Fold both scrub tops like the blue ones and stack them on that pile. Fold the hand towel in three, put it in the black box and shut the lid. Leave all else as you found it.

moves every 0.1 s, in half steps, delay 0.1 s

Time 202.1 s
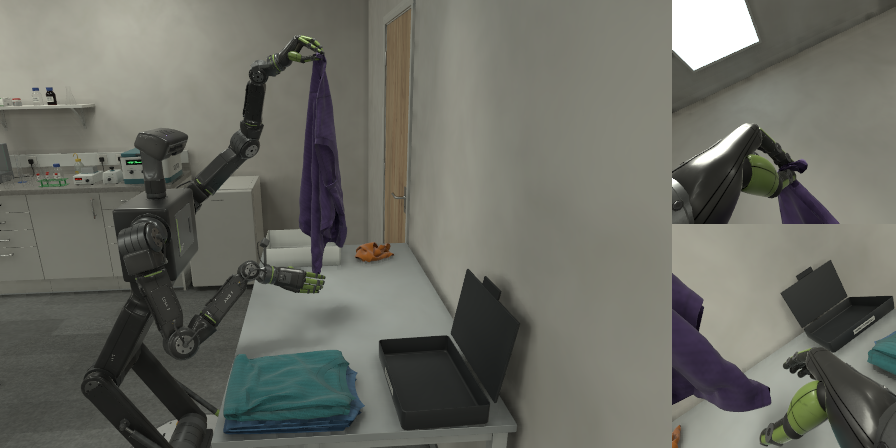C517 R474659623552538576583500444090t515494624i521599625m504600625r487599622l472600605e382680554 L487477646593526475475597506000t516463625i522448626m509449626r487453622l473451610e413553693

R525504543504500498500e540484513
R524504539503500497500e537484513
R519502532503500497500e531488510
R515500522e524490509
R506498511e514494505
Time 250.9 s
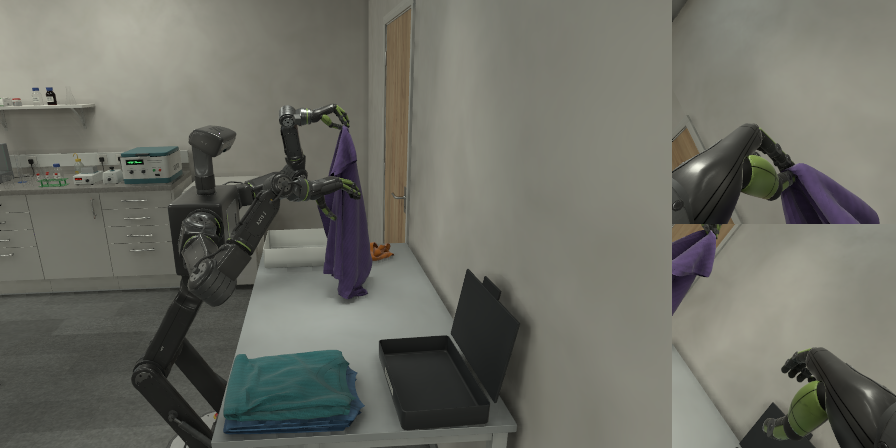C517 R502587577553578532566438541070t515505624i521589625m504590626r487590621l472592608e424610503 L509539698579562507439579494000t515465624i522451625m508451625r488453622l472451609e454592735

R484582529495484511500
R482582530493482510500
R481582532490480510500
R483578536489480509500
R484576540490478507500
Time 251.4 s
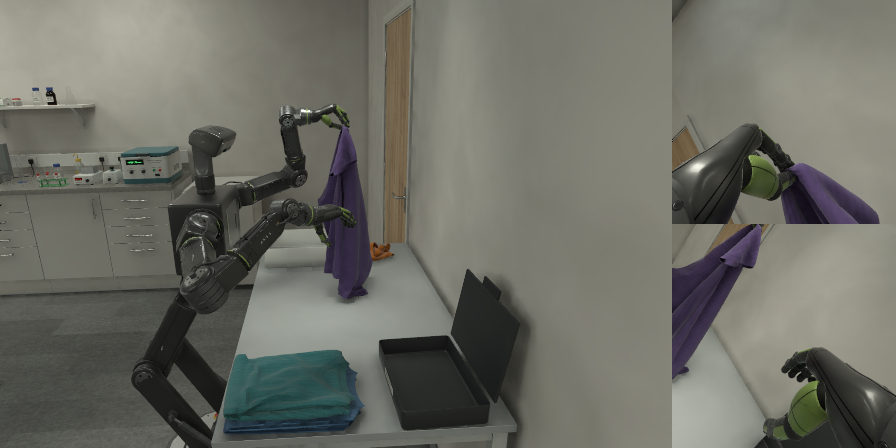C517 R498610585540585534564448556070t515505624i521589625m504590626r487590621l472592608e419614502 L509539698578562507439579494000t515465624i522451625m508451625r488453622l472451609e454592735

R484576543492478509500
R483574544492480509500
R484572549490480507500
R484572551490480507500 L496498502
R482572551492480509500
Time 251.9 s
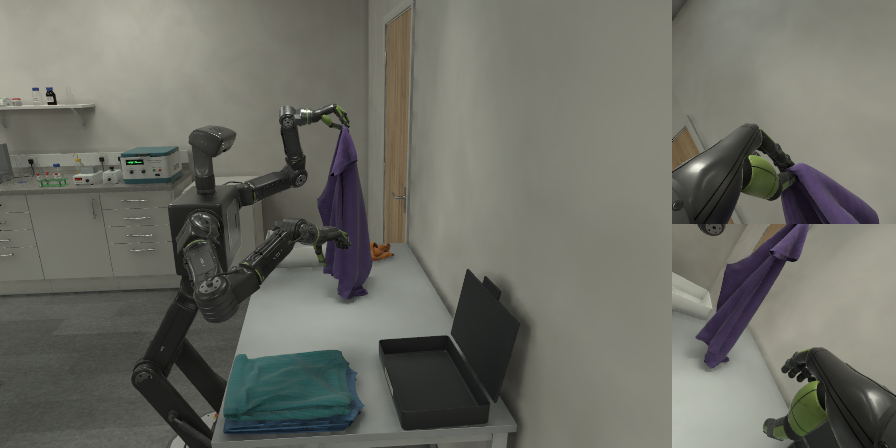C517 R494631597527591533555458572070t515505624i521589625m504590626r487590621l472592608e425622505 L509539698578562507439579494000t515465624i522451625m508451625r488453622l472451609e454592735

R482568549492482509500e532528525
R486552541492486506500
R489532529494490503500
R492514514499494501500
R496502504
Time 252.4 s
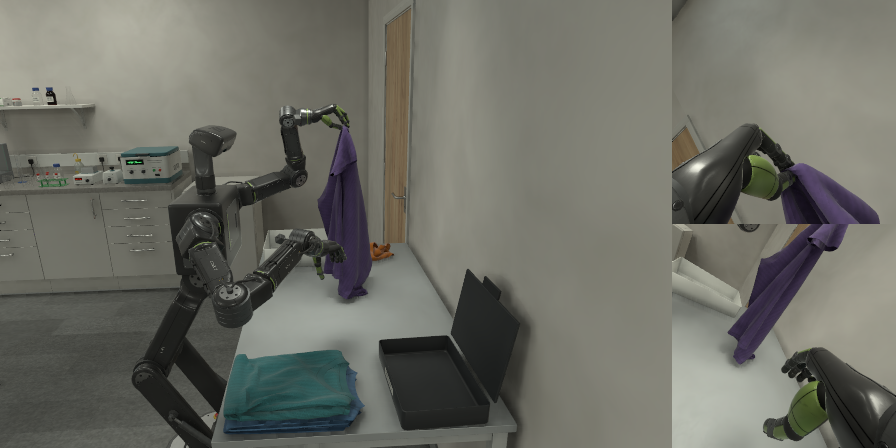C517 R490646607517594530547466582070t515505624i521589625m504590626r487590621l472592608e432629511 L509539699578562507439579494000t515465624i522451625m508451625r488453622l472451609e454592735

R497498500
hold
hold
hold
hold
hold
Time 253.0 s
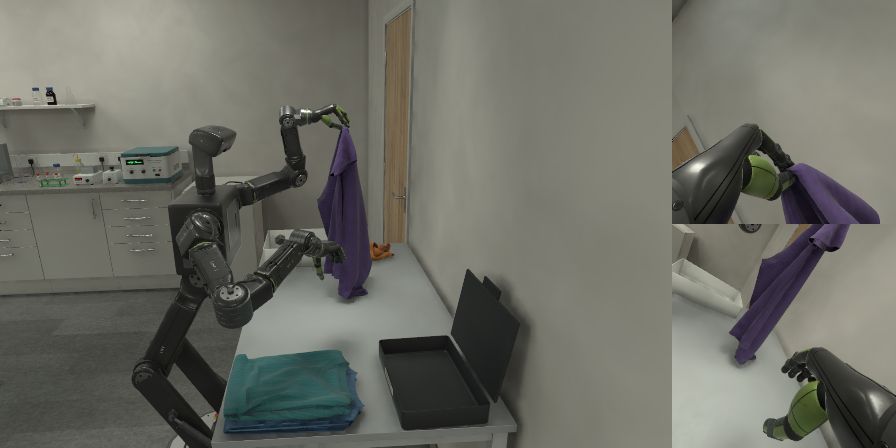C517 R490646607517594530546466582070t515505624i521589625m504590626r487590621l472592608e433629511 L509539699579562507439579494000t515465624i522451625m508451625r488453622l472451609e454592735

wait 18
R494498492499502501500 L498486490
R490498479499504501500 L499474480
R486498462496508502500 L502462466
R483498451494510503500 L503452456500498497500
R482498447496510504500 L504448452
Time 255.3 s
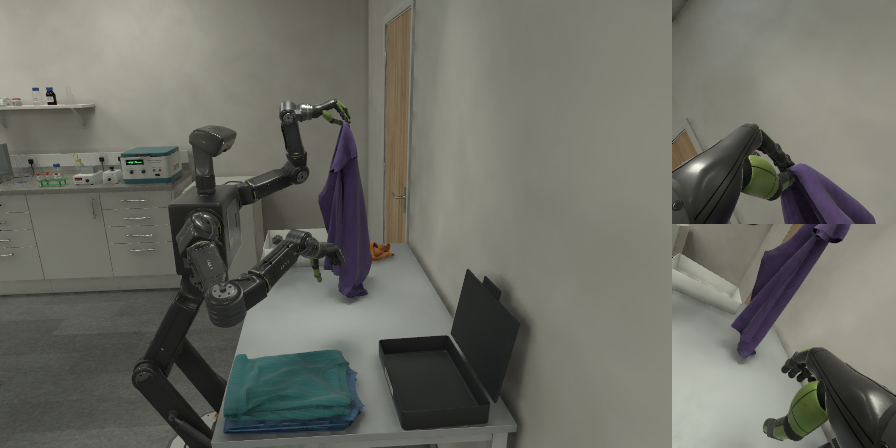C517 R488646602517595527550468580070t515505624i521589625m504590626r487590621l472592608e429627509 L510533694579561507439579494000t515465624i522451625m508451625r488453622l472451609e456588731

R479498447497510503500 L504450452501500496500
R480498448494510503500 L506452450
R480498451494510503500 L504454452500500497500
R482498450494512503500 L507460449500500497500
R482498447496512504500 L507466446498500496500
